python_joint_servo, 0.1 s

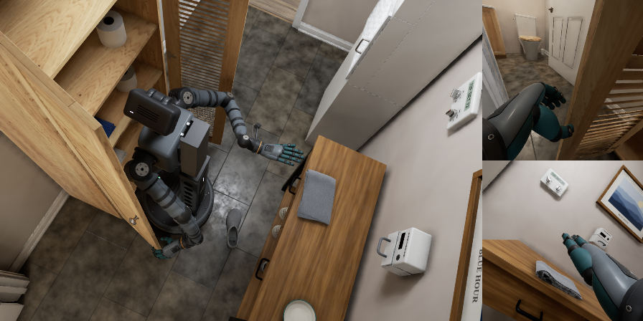R joints -43 43 -128 109 19 -57 -74, -479 -200 899, -76 -5 -64, -64 -4 77, 30, tips 56 104 74, 27 143 96, 4 153 102, -17 144 98, -40 123 85. L joints -58 12 -6 42 -134 -71 -112, -77 351 536, 71 -5 -70, -19 -97 -12, 47, tips 15 -16 124, 21 -78 126, 4 -78 125, -13 -78 121, -27 -80 109. Torso joints 604. Camera -346 549 2402, 4 -39 -92, -91 -39 13
right.servo_j([-0.755, 0.748, -2.241, 1.906, 0.326, -0.995, -1.285])
right.gripper.move(0.030)
right.move_thumb(0.056, 0.104, 0.074)
right.move_index(0.027, 0.143, 0.096)
right.move_middle(0.004, 0.153, 0.102)
right.move_ring(-0.017, 0.144, 0.098)
right.move_little(-0.040, 0.123, 0.085)
left.servo_j([-1.018, 0.207, -0.111, 0.741, -2.338, -1.245, -1.960])
left.gripper.move(0.047)
left.move_thumb(0.015, -0.016, 0.124)
left.move_index(0.021, -0.078, 0.126)
left.move_middle(0.004, -0.078, 0.125)
left.move_ring(-0.013, -0.078, 0.121)
left.move_little(-0.027, -0.080, 0.109)
torso.move(0.604)

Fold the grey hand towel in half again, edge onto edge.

right.servo_j([-0.757, 0.749, -2.241, 1.907, 0.324, -0.997, -1.283])
right.move_index(0.027, 0.143, 0.097)
right.move_little(-0.040, 0.122, 0.085)
left.servo_j([-1.038, 0.211, -0.120, 0.835, -2.306, -1.200, -2.023])
left.move_thumb(0.015, -0.015, 0.124)
left.move_little(-0.028, -0.080, 0.109)
